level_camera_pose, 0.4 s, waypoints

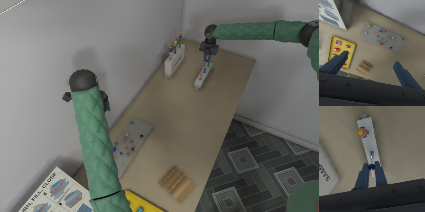R 290 965 1103, 0 100 0, 88 0 -47, 15. L -246 702 465, 0 100 0, 33 0 94, 110. Base. Camera 1123, -2 80 60, 100 2 0
R572741526500600500588500453015 L438675366500600500533500594110 B500500500

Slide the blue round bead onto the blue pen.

R573753526500600500588500453012
